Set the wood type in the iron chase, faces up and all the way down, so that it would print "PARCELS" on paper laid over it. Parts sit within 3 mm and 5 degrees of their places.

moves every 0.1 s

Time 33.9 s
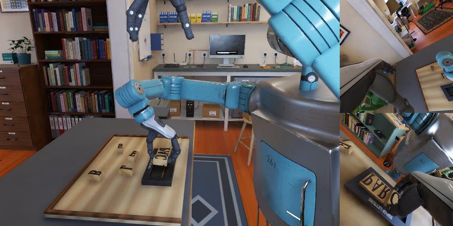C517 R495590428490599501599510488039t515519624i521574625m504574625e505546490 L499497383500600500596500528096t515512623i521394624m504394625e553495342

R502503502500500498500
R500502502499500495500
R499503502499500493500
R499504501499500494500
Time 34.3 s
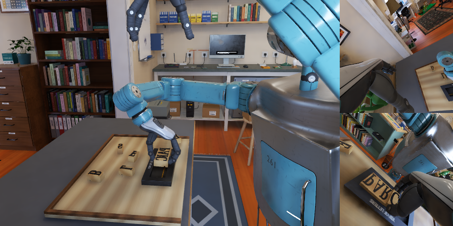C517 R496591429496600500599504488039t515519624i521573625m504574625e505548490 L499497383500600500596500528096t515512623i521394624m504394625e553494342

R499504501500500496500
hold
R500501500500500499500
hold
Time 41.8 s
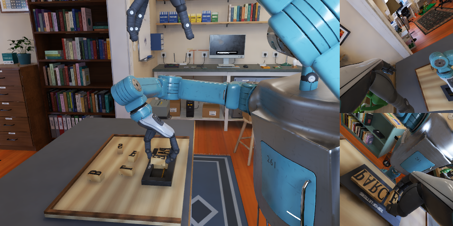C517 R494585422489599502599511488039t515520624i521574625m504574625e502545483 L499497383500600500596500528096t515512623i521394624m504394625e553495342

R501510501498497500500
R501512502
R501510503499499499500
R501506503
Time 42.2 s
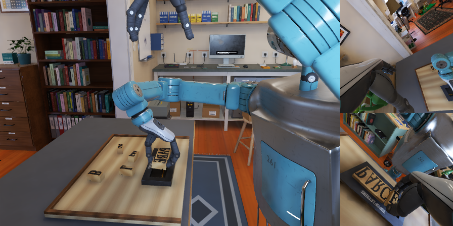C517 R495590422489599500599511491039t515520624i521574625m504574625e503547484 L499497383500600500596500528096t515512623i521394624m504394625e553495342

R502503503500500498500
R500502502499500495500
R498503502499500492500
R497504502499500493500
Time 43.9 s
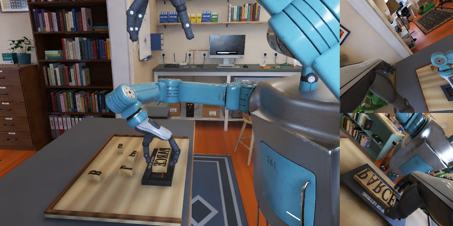C517 R494588423500600498600500491058t515511624i521583625m504584625e502548484 L500497383500600500596500528096t515512623i521394624m504394625e553495342

R489481498500502500500t500499500
R473483497501505500500
R460488496501508500500
R456496495501509500500e493490473
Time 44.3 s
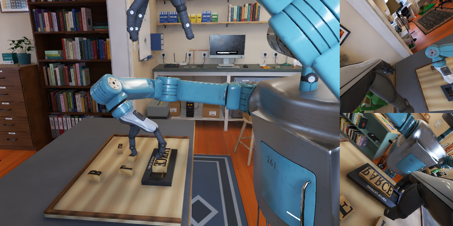C517 R482582422500600499598500482058t515510624i521583625m504584625e500545478 L499497383500600500596500528096t515512623i521394624m504394625e553495342

R458502495501508500500e494488472
R467506497501506501500e495492476
R477509498500504501500
R488506500500502501500
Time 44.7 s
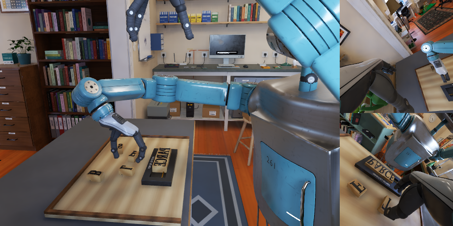C517 R470584421501600500597499475058t515510624i521583625m504584625e498542468 L499497383500600500596500528096t515512623i521394624m504394625e553495342

hold
hold
hold
R499511499
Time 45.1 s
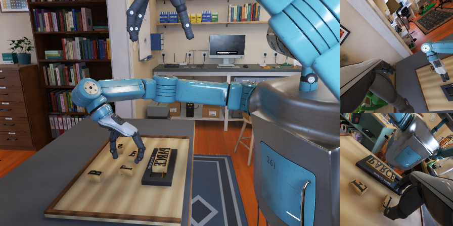C517 R469585421500600500597500474058t515510624i521583625m504584625e498542467 L499497383500600500596500528096t515512623i521394624m504394625e553495342

R498522499500501500500
R498523499
R500516500
R501508500
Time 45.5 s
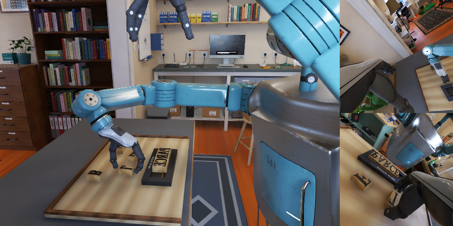C517 R469593421500600500596500474058t515510624i521583625m504584625e498547467 L499497383500600500596500528096t515512623i521394624m504394625e553495342

hold
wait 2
R500501500t500506500i500494500m501494500
R499502500t500512500i500488500m501489500
Rt500512500i500488500m500488500
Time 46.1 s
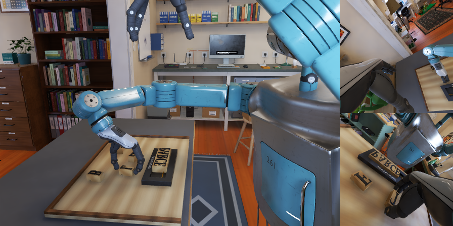C517 R469594421500600500596500474052t515513624i521580625m504580625e498547467 L500497383500600500596500528096t515512623i521394624m504394625e553495342

Rt500503500i500499500m500499500
Rt501508498i500496499m500499499
R500499500t501516497i500492498m500497498
R500493500t501517496i500489498m500495498
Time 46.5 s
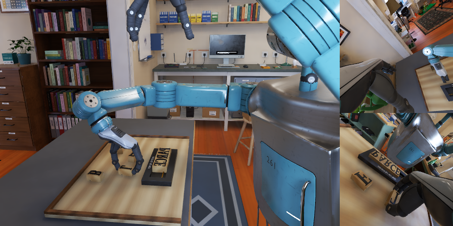C517 R469594421500600500596500474041t515519624i521575625m504576625e498547467 L499497383500600500596500528096t515512623i521394624m504394625e553495342

R500486500500502500500t501518497i499487498m500493499
R502480499500510501500m500493499
R505477499500521501500e505487522
R509479499501533501500t501518496e510488537
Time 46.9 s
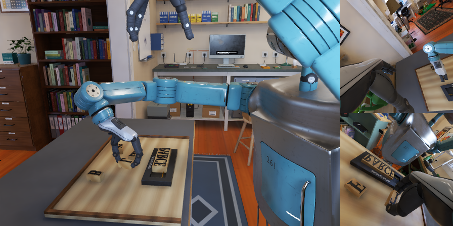C517 R470586421499600500591501460040t515519624i521574625m504575625e499544471 L499497383500600500596500528096t515512623i521394624m504394625e553495342

R513485499501542501500e515493547
R514491498500546501500e519496550
R513492497500548501500e522495547
R514495496500548500500e522495541
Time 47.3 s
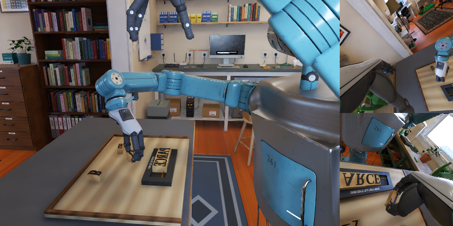C517 R474582420498600503557504418040t515520624i521574625m504575625e506541491 L499497383500600500596500528096t515512623i521394624m504394625e553494342

R513496496500548500500e523493537
R513497497501547500500
R514497497501547500500
R514498497501547500500
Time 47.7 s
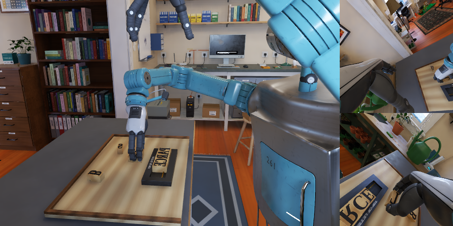C517 R481580418500600506483506402040t515520624i521574625m504575625e515537503 L499497383500600500596500528096t515512623i521394624m504394625e553495342

R513500497500548500500
R512501497500548499500e502485498
R512501496500548499500
R513501496501548499500
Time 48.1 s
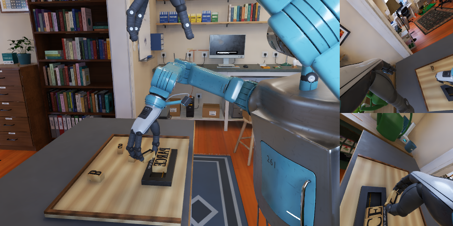C517 R486580417505600506430507429039t515520624i521574625m504575625e516531503 L499497383500600500596500528096t515512623i521394624m504394625e553494342

R512504497501547498500
R510505497500544499500e485483469
R510507497500539499500e486484468
R509509498500530499500
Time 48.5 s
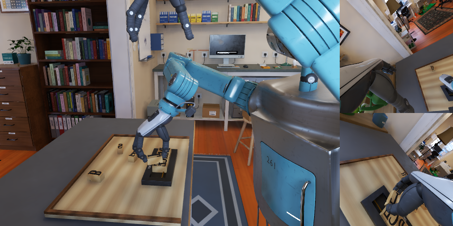C517 R491582416508600502401509486039t515520624i521574625m504575625e510525491 L499497383500600500596500528096t515512623i521394624m504394625e553495342

R506510499500521499500
R503508500500511500500
hold
hold
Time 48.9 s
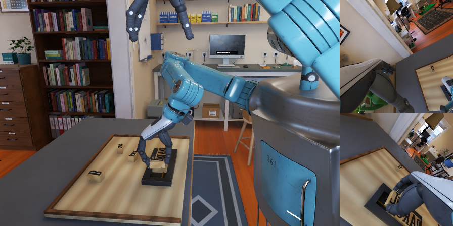C517 R493585415509600499401509512039t515520624i521574625m504575625e507525485 L499497383500600500596500528096t515512623i521394624m504394625e553494342

hold
hold
R501505500500500499500
R502509501500501499500
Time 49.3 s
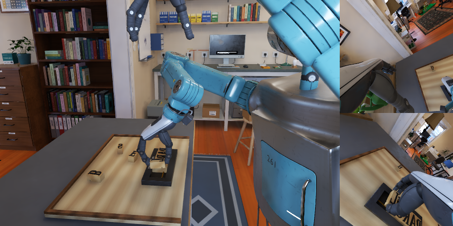C517 R493586415510600499401510512039t515520624i521574625m504575625e507525485 L499497383500600500596500528096t515512623i521394624m504394625e553494342

R502511502
R501510503
R500507503500500501500
R499504503500500502500
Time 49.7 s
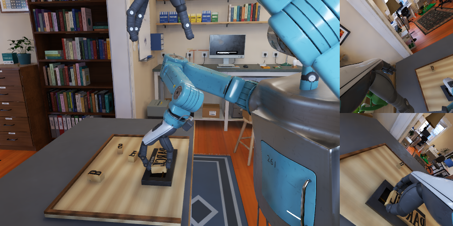C517 R494590416510600499401510513039t515520624i521574625m504575625e507527486 L499497383500600500596500528096t515512623i521394624m504394625e553494342

R499503502500500505500
R501503501501500507500
R503504500501500507500
R502504500t500518496
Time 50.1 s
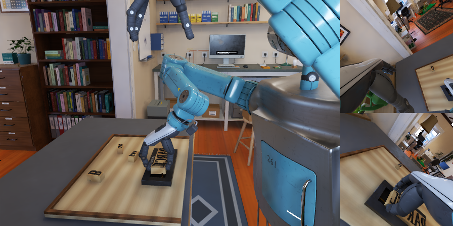C517 R494591417501600500401501513039t515520624i521574625m504574625e506527484 L500497383500600500596500528096t515512623i521394624m504394625e553494342

R501503500500500502500
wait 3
Rt500509498i500494499m500497499
R500501501t500499500i500499500m500499500
Ri500501500m500501500
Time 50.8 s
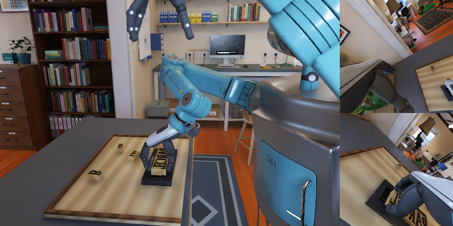C517 R494592417499600500401499513042t515518624i521574625m504575625e506528484 L499497383500600500596500528096t515512623i521394624m504394625e553494342

R500500500t500499500i500502500m500502500
R500499500t500499500i500502500m500503500
R500497500t500498500i500503500m500503500
R500491500t500493500i500507500m500507500e503492501 Le501500500
R499485502500502500500
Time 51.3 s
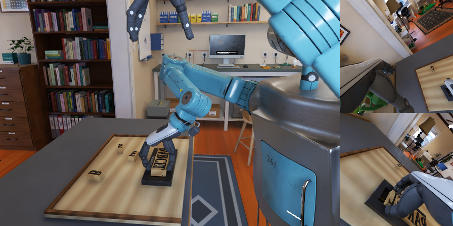C517 R494591417499600500401499513049t515515624i521579626m504579625e506527484 L499497383500600500596500528096t515512623i521394624m504394625e553494342

R492482509500508500500
R484483519500517500500
R474486531500527500500
R465490540500535500500
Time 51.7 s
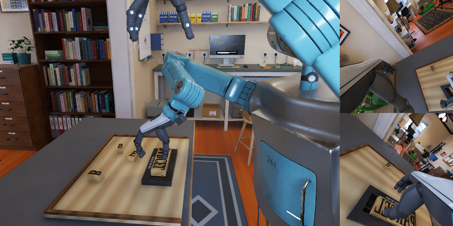C517 R489584422499600500404500530058t515510624i521583626m504583625e509524488 L500497383500600500596500528096t515512623i521394624m504394625e553494342

R462495545500538500500e507498511
R462498546501539500500e506493506
R463499545501539500500e503495502
R464500544500539500500
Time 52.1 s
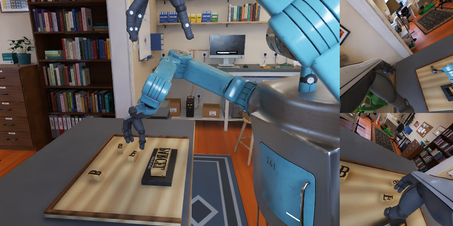C517 R472582443500600500440500580058t515510624i521583626m504583625e511523491 L499497383500600500596500528096t515512623i521394624m504394625e554495342

R466503541500536501500
R469506536501532500500
R476507527501525500500
R483507518501517501500
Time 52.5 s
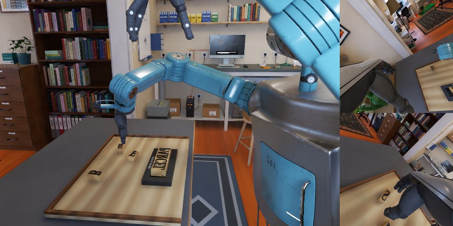C517 R460583457501600499479501598058t515510624i521583626m504583625e509527490 L499497383500600500596500528096t515512623i521394624m504394625e553495342

R491505510501509501500
hold
hold
hold
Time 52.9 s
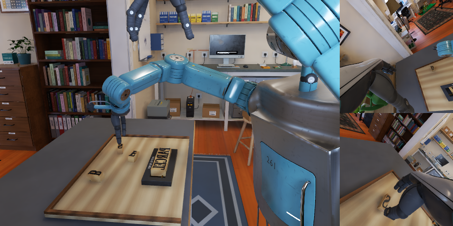C517 R457585461500600500490500600058t515510624i521583626m504583625e508528489 L499497383500600500596500528096t515512623i521394624m504394625e553495342

R498511499
R497522498
R498523498e496507496
R499517499e498504498
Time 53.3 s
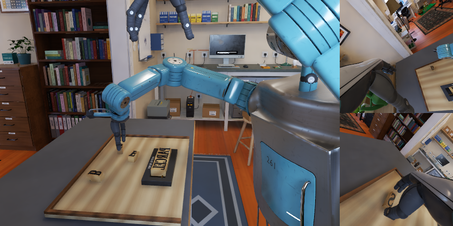C517 R456592460500600500490500600058t515510624i521583626m504583625e507531488 L499497383500600500596500528096t515512623i521394624m504394625e553495342

R500509500
R500504500
hold
hold
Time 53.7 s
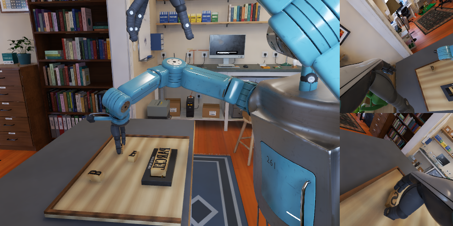C517 R456594460500600500490500600058t515510624i521583626m504583625e506531487 L499497383500600500596500528096t515512623i521394624m504394625e553495342

hold
hold
Rt500507500i500495500m500494500
R500500499t500513500i500489500m500489500
Rt500512500i500488500m500488500
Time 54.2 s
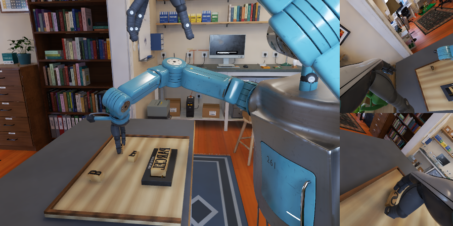C517 R456594460500600500490500599047t515516624i521578626m504578625e506531487 L499497383500600500596500528096t515512623i521394624m504394625e553494342

Rt500504500i500498500m500499500
Rt501510498i500496499m500499499
R501499500t501518496i500492498m500497498
R500493500i500490498m500495498
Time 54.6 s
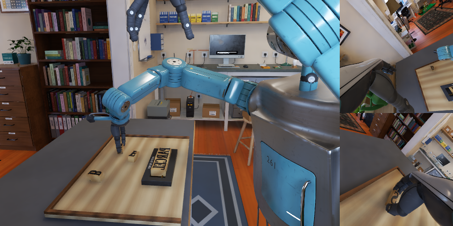C517 R456594460500600500490500599040t515521624i521576626m504576625e506531487 L499497383500600500596500528096t515512623i521394624m504394625e553494342

R500486499500499500500t501517496i500487497m500492498
R503480495500496500500
R509477488499491500500
R519477476498481500500t501518496i499488498
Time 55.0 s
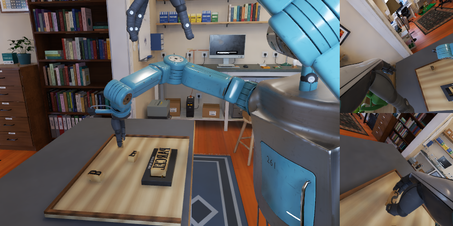C517 R458586458500600499484501599040t515520624i521574625m504575625e508528488 L499497383500600500596500528096t515512623i521394624m504394625e553494342

R528481464498472499500e508485505
R533487457498467499500e506486502
R534492456498466498500e503490499
R532496456497466497500e501493496
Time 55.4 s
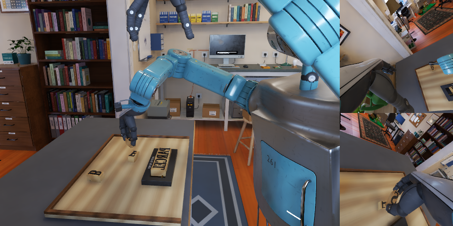C517 R471580441502600497443503582040t515520624i521575625m504575625e510523489 L500497383500600500596500528096t515512623i521394624m504394625e553494342

R531499456498466497500e499494493
R531501455498466497500e498494490
R531502455498466497500
R530505459498468497500
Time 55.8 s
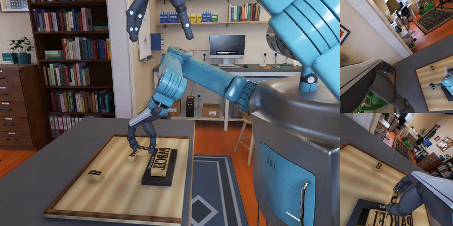C517 R484580422507600497411507545040t515520624i521575625m504575625e509520485 L500497383500600500596500528096t515512623i521394624m504394625e553495342

R526508464498472497500
R519512473499479498500
R512513483499487498500
R506509492499493499500
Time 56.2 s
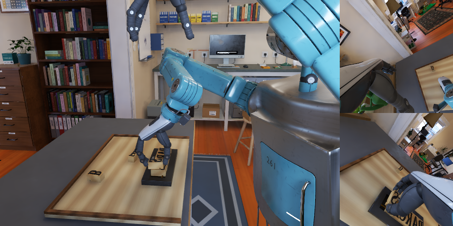C517 R492585411510599499402510514040t515520624i521575625m504575625e506522480 L500497383500600500596500528096t515512623i521394624m504394625e554495342

hold
hold
hold
R500504501
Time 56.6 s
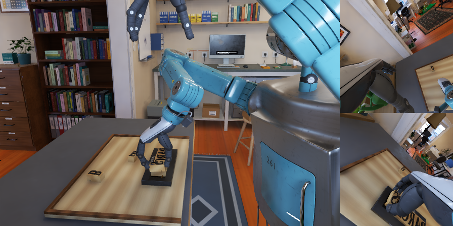C517 R493585410511599498401511512040t515520624i521575625m504575625e506522480 L500497383500600500596500528096t515512623i521394624m504394625e554495342

R500508502501499500500
R500509503
R501508504
R501507503
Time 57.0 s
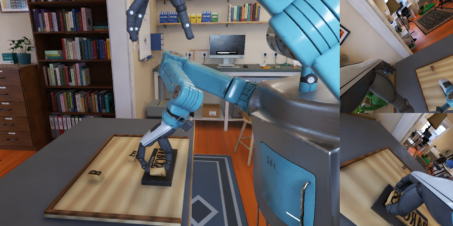C517 R493589411511599499401511511040t515520624i521575625m504575625e506524481 L499497383500600500596500528096t515512623i521394624m504394625e554495342

R500506502
R499504501500500501500
R498502501500500502500
R500503500501500505500e499496494
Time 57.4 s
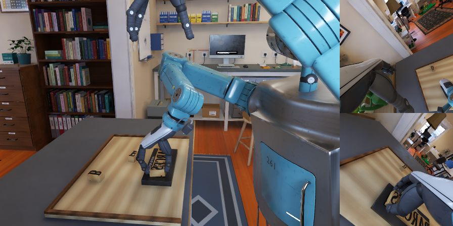C517 R493590412509600499401509511040t515520624i521574625m504575625e505525481 L499497383500600500596500528096t515512623i521394624m504394625e554495342

R502504499501500507500
R502504498501500506500
R502504499500500504500
hold
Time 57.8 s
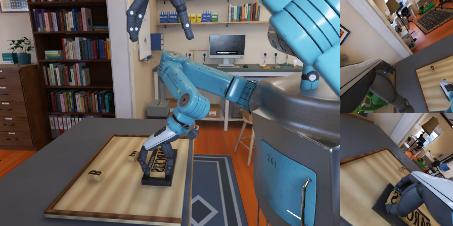C517 R493592411501600500401501511040t515520624i521574625m504575625e505524478 L499497383500600500596500528096t515512623i521394624m504394625e553494341

R501500500500500501500
hold
hold
Rt500514497i500491498m501496499
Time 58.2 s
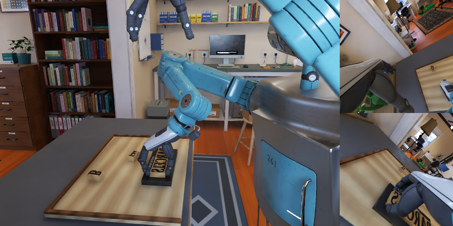C517 R493592411500600500401500511040t515520624i521574625m504575625e505524478 L499497383500600500596500528096t515512623i521394624m504394625e553494341

Rt500505500i500497500m500499500
R500500500t500499500i500501500m500501500
Rt500499500i500501500
R500501500t500498500i500502500m500502500
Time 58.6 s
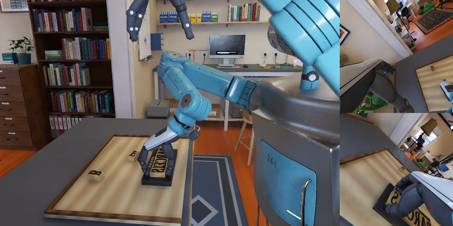C517 R493592411500600500401500511043t515518624i521576625m504576625e505524478 L499497383500600500596500528096t515512623i521394624m504394625e553494341

Rt500498500i500502500m500502500
Rt500494500i500505500m500505500
Rt500489500i500512500m500510500
Rt500488500i500513500m500512500
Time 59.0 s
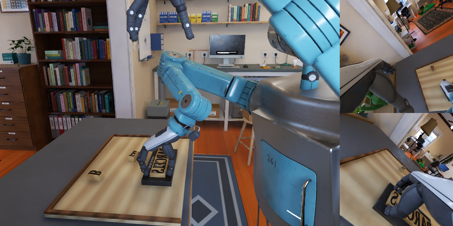C517 R493592411500600500401500511055t515512624i521582626m504582625e505524478 L499497383500600500596500528096t515512623i521394624m504394625e553494341

hold
Ri500503500
hold
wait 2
R500499499
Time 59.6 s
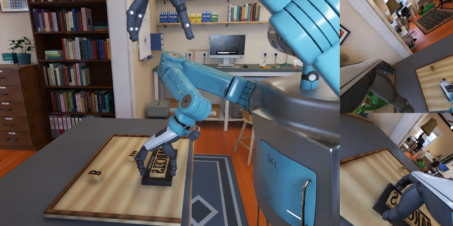C517 R493592411500600500401500511072t515504624i521591626m504590625e505524478 L499497383500600500596500528096t515512623i521394624m504394625e553494341

R500498499
R500497500
R500492500
R500487500
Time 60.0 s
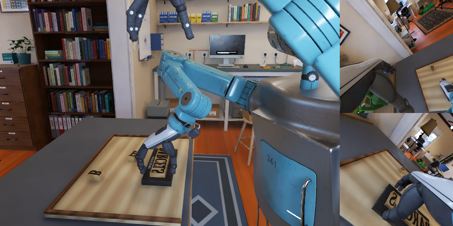C517 R493590411500600500401500511072t515503624i521590626m504590625e505523478 L499497383500600500596500528096t515512623i521394624m504394625e553494341

R500481500
R500475500
R500464500e511481505
R500455500e513478506
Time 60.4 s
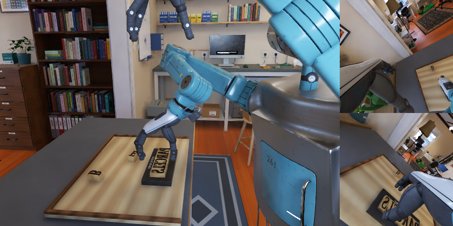C517 R493577411500600500401500511072t515503624i521590626m504590625e508518480 L499497383500600500596500528096t515512623i521394624m504394625e553494342

R500454500e513479505
R500458501
R500468501
R500478500
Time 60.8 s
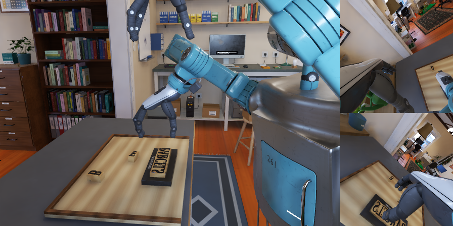C517 R493561411500600500401500511072t515503624i521590626m504590625e512511482 L499497383500600500596500528096t515512623i521394624m504394625e553494342

R500489500
R500496500
hold
hold
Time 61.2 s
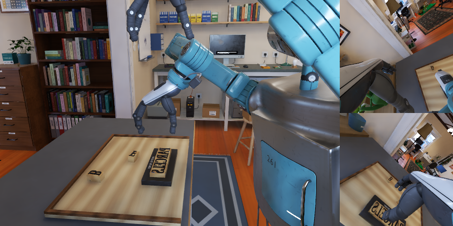C517 R493559411500600500401500511072t515503624i521590626m504590625e513510482 L499497383500600500596500528096t515512623i521394624m504394625e553494342

hold
hold
hold
hold
